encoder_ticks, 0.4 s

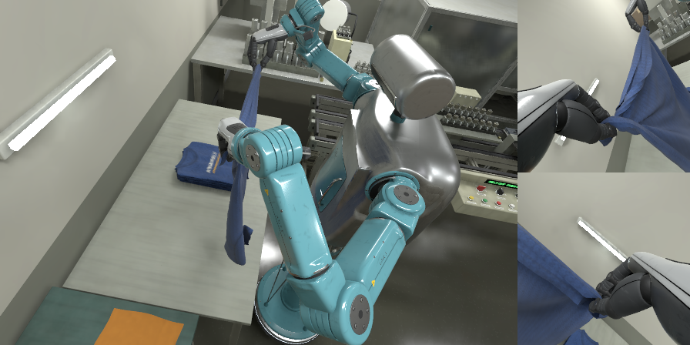R joints 93 46 -42 116 76 -102 54, 422 -189 782, 15 17 -97, 97 16 18, 0, tips 16 35 126, 22 51 126, 6 50 127. L joints 90 63 -46 106 106 -77 -1, 420 231 781, 19 -24 -95, -60 74 -31, 0, tips 16 -40 125, 20 -52 125, 6 -48 126. Torso joints 623. Base. Camera 342 680 1219, 1 -69 -73, -98 -15 13
3102,2576,1568,3373,2916,888,2663,0,16,35,126,22,51,126,6,50,127,3072,2762,1526,3256,3259,1173,2036,0,16,-40,125,20,-52,125,6,-48,126,623,0,0,2048

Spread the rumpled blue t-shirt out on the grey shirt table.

3102,2576,1568,3372,2917,888,2662,0,18,70,110,19,32,116,5,37,120,3073,2762,1526,3255,3259,1172,2037,0,19,-71,110,19,-32,117,5,-37,119,623,0,0,2048
